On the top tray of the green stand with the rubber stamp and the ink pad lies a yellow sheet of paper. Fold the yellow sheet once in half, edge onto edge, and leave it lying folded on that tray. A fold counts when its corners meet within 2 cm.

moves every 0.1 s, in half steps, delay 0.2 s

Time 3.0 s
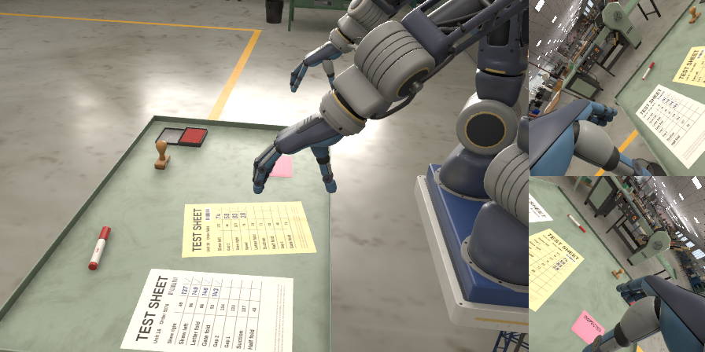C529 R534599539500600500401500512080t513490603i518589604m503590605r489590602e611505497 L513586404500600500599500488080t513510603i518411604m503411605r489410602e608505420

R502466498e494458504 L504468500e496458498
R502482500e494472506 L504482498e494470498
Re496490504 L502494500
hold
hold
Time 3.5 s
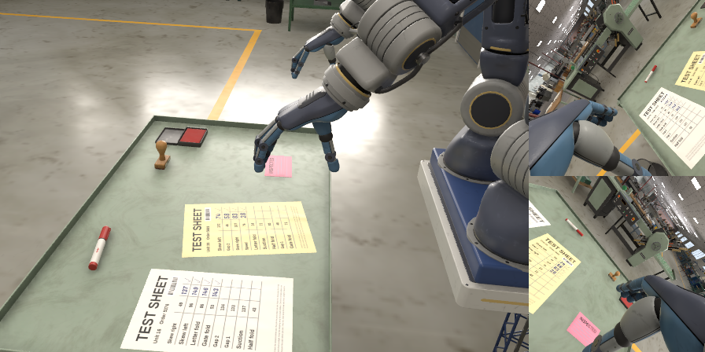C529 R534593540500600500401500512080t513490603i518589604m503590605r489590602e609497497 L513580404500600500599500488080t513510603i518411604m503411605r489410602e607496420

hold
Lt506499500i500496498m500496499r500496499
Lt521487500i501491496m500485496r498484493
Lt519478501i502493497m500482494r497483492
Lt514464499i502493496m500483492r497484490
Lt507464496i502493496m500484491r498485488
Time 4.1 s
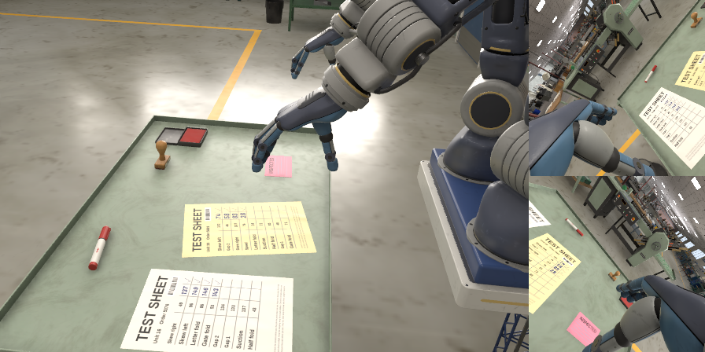C529 R534593540500600500401500512080t513490603i518589604m503590605r489590602e610498497 L513580404500600500599500488080t526503604i518407603m503401603r488400598e607497420

Lt505472495i501493496m500488493r499489491
Lt505485495i501493496m500492495
Lt506493497i501493496m500494496
Lt506497498i501493496m500495497
Lt510498496i501493495m501496497
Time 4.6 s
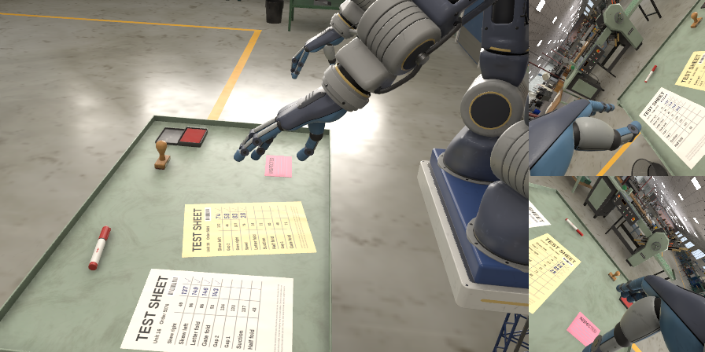C529 R534593540500600500401500512080t513490603i518589604m503590605r489590602e610498497 L513580404500600500599500488059t539462600i520400599m503380592r486381585e607497420

Lt518497490i500494495m501496497
Lt522495486i500494495m500496497
Lt521493483i500494495m500496497
Lt518492480i501494495
L504496498t515490478i501494495
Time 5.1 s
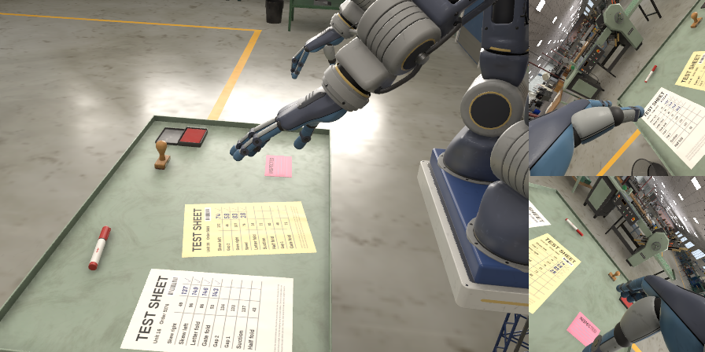C529 R534593540500600500401500512080t513490603i518589604m503590605r489590602e610498497 L513580404500600500599500488061t563457587i521393594m504372587r486381585e607497420

Lt511489477i501494495
L504496500t506492483i501494494
Li500494494
L504498500i500495495
hold
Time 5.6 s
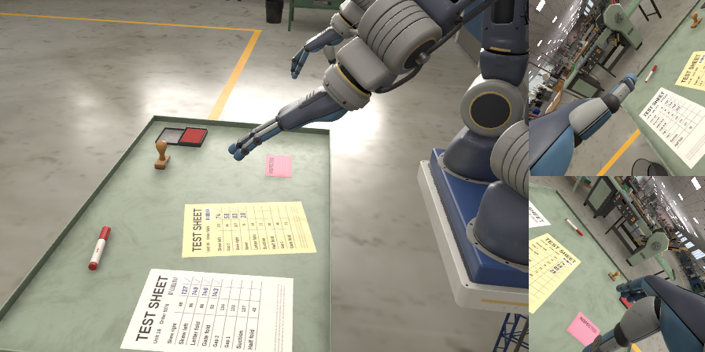C529 R534593540500600500401500512080t513490603i518589604m503590605r489590602e610498497 L513579404500600500599500488051t583442556i522386589m504371586r486381585e608497420

Rm500499500
Ri498500500m500487500r500493501 Lt500500501
Ri497500500m500460488r500468497
Ri496500500m501454471r501447475
Ri497500500m502466461r502456458 Lt500501501
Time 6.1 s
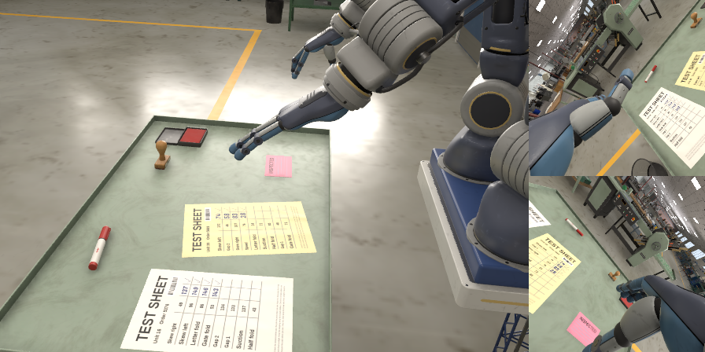C529 R534593540500600500401500512078t513490603i516589604m503571604r489578603e610498497 L513579404500600500599500488053t583442555i522381584m504371586r486381585e608497420

Rm502486470r501479462
Rm501496485r501496480
Rr501499494
Rr500500495 Lt500500501
R494506494500496500500t500508501i499492501 L498508506500504500500
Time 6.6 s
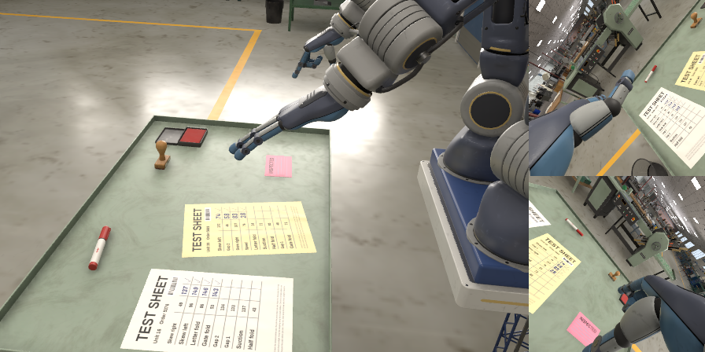C529 R534593540500600500401500512061t513489603i513589604m505537563r491534560e610498497 L513579404500600500599500488054t583442556i522381584m504371586r486381585e608497420

R479520483500490500500t500512497i500489497 L491526516500512500500
R459538472500482502500t500512494i500486490 L485550527500522500500t499501501
R444552462500474502500t500512488i500488487 L480566539500530500500
R434560455500470500500t501510495i500496499 L476578545500534500500
R432562453500470500500t500514497i501489499m500500498r500500498 L472580547500534502500
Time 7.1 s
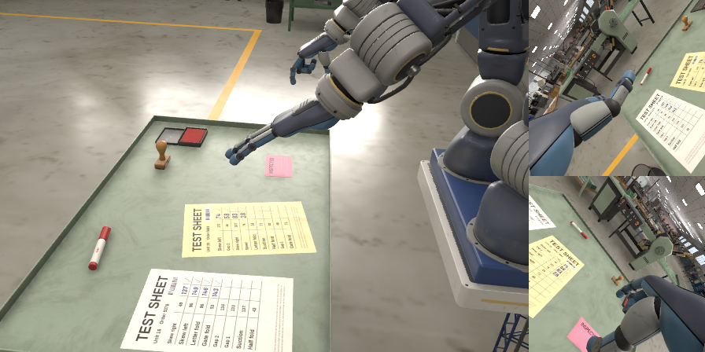C529 R527599535500600500400500503039t513503600i513573598m505537563r491534555e600500502 L510587408500600500597500476054t582443557i522381584m504371586r486381585e599497418

R432564453500470502500t500502495i500499496m500500499r501500500 L472582547500534502500t500500501
R432564453500468502500t500505498i501494497m500500499r500500499e415542526 L474580547500536500500
R430562455500468502500t501513497i502487496m500500498r500500498e413546522 L474580547500536500500
R430562455500470502500t500496498i500503498m500500501r500500501 L472580549500536502500t500500501
R432562455500470502500i499508498 L472582549500536502500
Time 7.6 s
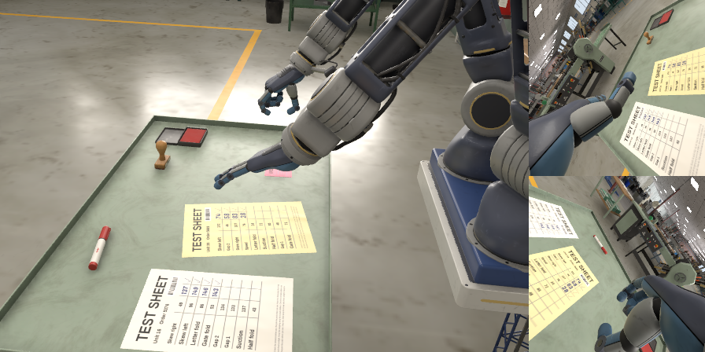C529 R508616523500600500403500474023t513515593i514564593m505537561r492534554e578510510 L503609421501600500585499447055t582443558i522381584m504371586r486381585e576504412

R432564453498468502500t499490499 L472582547500536500500t500501501
R430562453500468502500 L474580547500536500500
R430562453500470502500 L474580547502536502500
R432562453500470502500 L472580549502536502500
R432564455500470500500 L472582547500536500500t499500501
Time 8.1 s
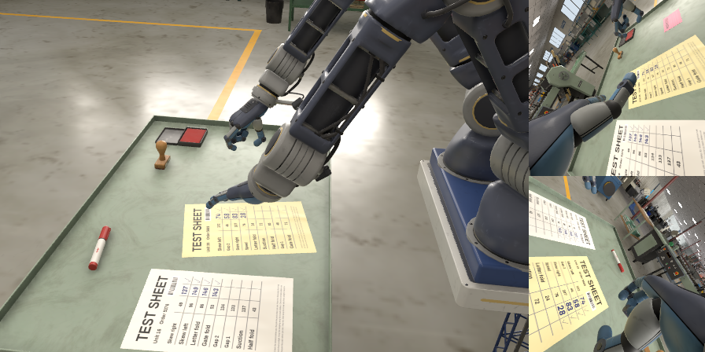C529 R487635510499600499416499445030t513510591i513569591m505537562r492534555e557526513 L495633435500600500560500420055t582444559i522381584m504371586r486381585e553519407

R432564455500470500500 L470580547500534500500
R434566455500472502500 L466580543500530500500e433582525
R438568455500480502500 L460578538500522502500t500501501e441582529
R444570458 L454574534
R454564462500498502500 L455564528
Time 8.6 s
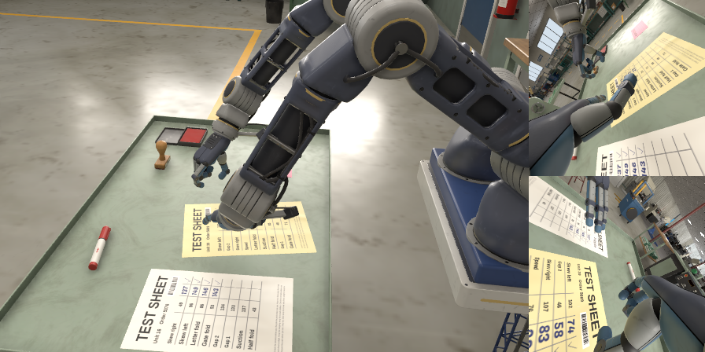C529 R469654498499600499433499426030t513510591i513569591m505537562r492534556e540549509 L485655447500600500535500406056t581444561i522381584m504371586r486381585e535540412

R465550470 L463550520
R479530481 L478530511t500500501
R492512494 L492510506500500500500
hold
Lt499501501
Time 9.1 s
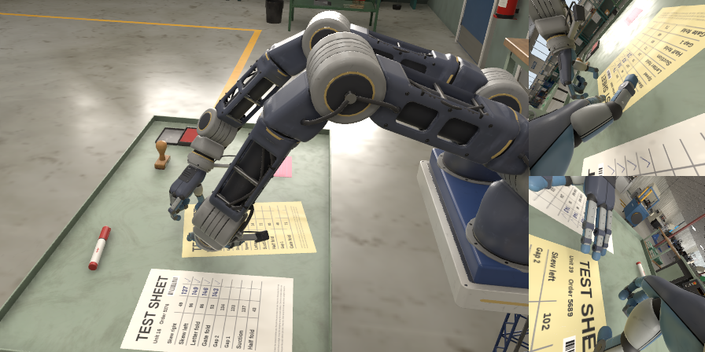C529 R460665492499600499433498426030t513510591i513569591m505537562r492534556e534563505 L477667452500600500534500406056t582445562i522381584m504371586r486381585e528553416

hold
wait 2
R502496500 Lt500500501
hold
R502496500 Lt500500501
hold
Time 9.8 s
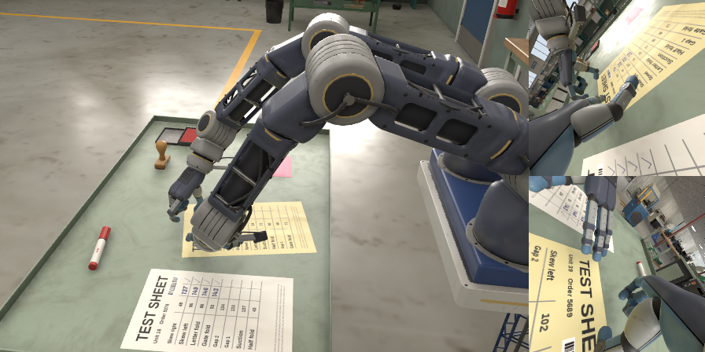C529 R460665492498600499433498426030t513510591i513569591m505537562r492534556e535563505 L477667452500600500534500406057t581446563i522381584m504371586r486381585e528553416

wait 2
R502502500 Lt500501501
R504508500
R504510500500500498500
R504510500 Lt499500501
R504510500
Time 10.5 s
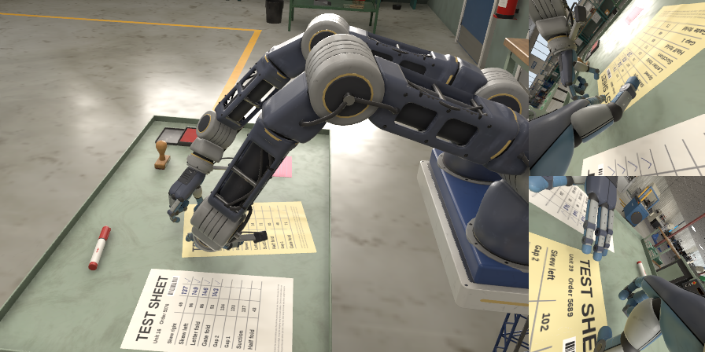C529 R460666492498600499433498426030t513510591i513569591m505537562r492534556e534564506 L477667452500600500534500406058t581447565i522381584m504371586r486381585e528553416

R504510500
R504508500 Lt500501500
R502508500 Lt500501500
R502508500
R502506500
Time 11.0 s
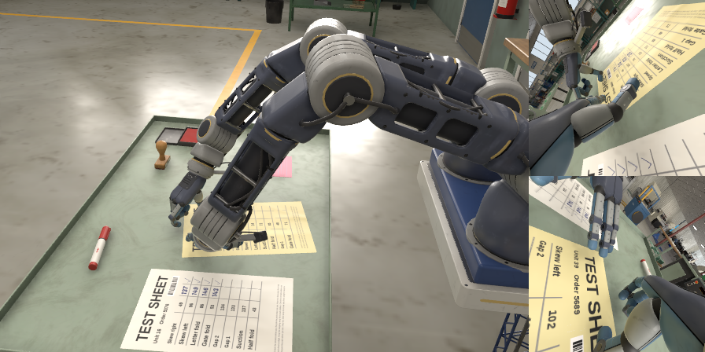C529 R461669492499600499433499426030t513510591i513569591m505537562r492534556e534566506 L477667452500600500534500406058t580447565i522381584m504371586r486381585e528553416

R502506500
R502508500
R502508500
R502506500
R502498500
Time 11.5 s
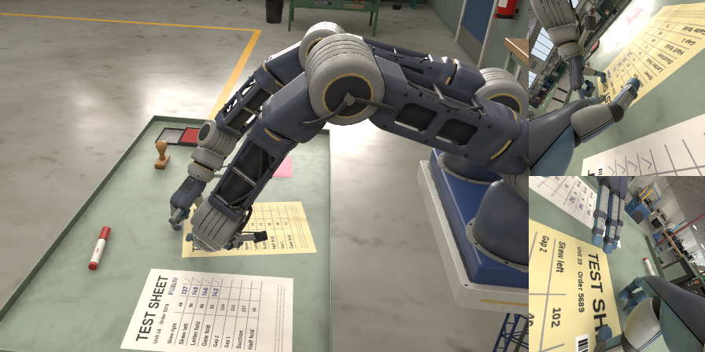C529 R461672492499600499433499426030t513510591i513569591m505537562r492534556e533568506 L477667452500600500534500406059t580447565i522381584m504371586r486381585e528553416

Lt500499499
Lt501499499
Lt501499498
Lt501499497
Lt501498496
L502500500t502498496
R502502500 L502516500t501498496
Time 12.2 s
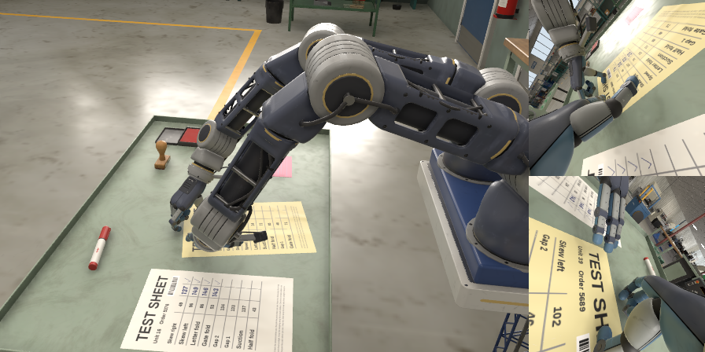C529 R461672492499600499433499426030t513510591i513569591m505537562r492534556e533568506 L477667452500600500534500406056t581445561i522381584m504371586r486381585e528553416

R502504500 L504534500t501498497
Rt500500499 L504536500
L502528500t500500501
R502504498 L502514500t500500501
L502504502
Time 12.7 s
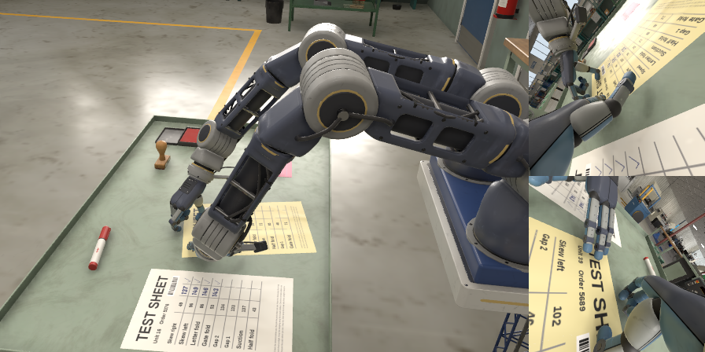C529 R461672493499600499433499426030t513510591i513569591m505537562r492534556e533568506 L477674452500600500534500406055t582443558i522381584m504371585r486381585e526559415

L502502506t499501500m500503502
L502500510t499501501m500502502
Rt500499500 L501500512m499503503
L501500512m499504504
L502500508m499505506
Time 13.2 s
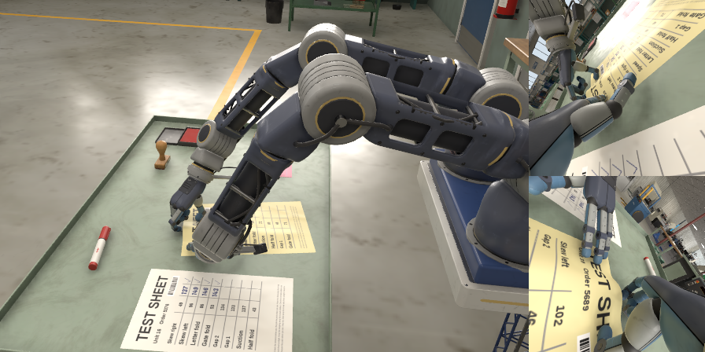C529 R461672492499600499433499426030t513510591i513569591m505537562r492534556e533568506 L477674454499600501535501406056t581444559i522381584m504370584r485380584e526560415

Lt500500501
Lm500505506
hold
R504504500498496500500t500499500 Lm501505506
R506504496498484500500 L504502500m501505505
R508504496500474500500 Lt500501501m501504505
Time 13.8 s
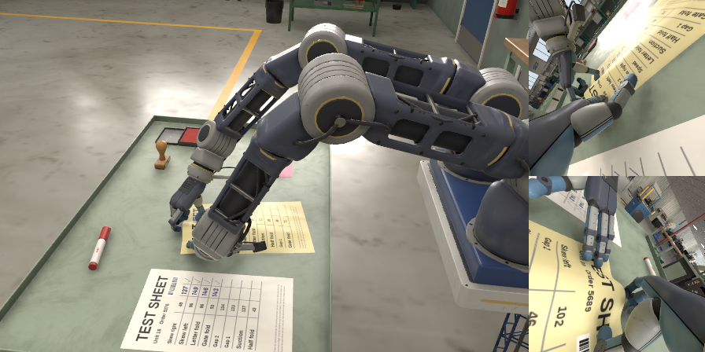C529 R461672492499600499434499425030t513510591i513569591m505537562r492534556e533569506 L477674455499600501534501406056t582444561i522381584m503371586r486381585e526560415

R508506496500480500500 Lm501503503
Lm501502501
Li500501500m501495493
Rt500499500 Lm500495493
Lt499500501m500495493
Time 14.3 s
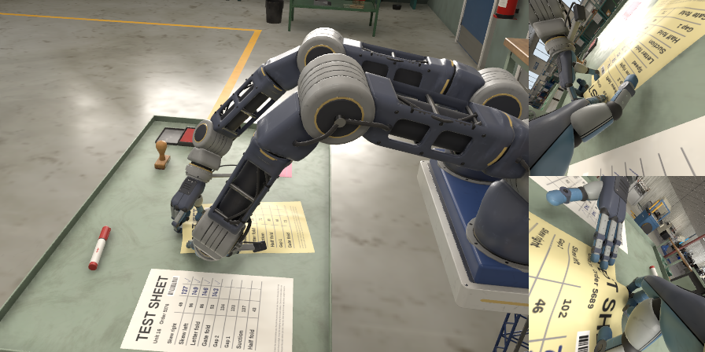C529 R461672492500600499444499417030t513510591i513569591m505537562r492534556e533571506 L477674455499600501535501406057t581445562i522382584m504370584r486381585e526560415

Li500500501
Lm499500500
R504504500t501508500i501489500 Lt500501501m499502502
R506504502t502512500i501488500
R506504504i501490500
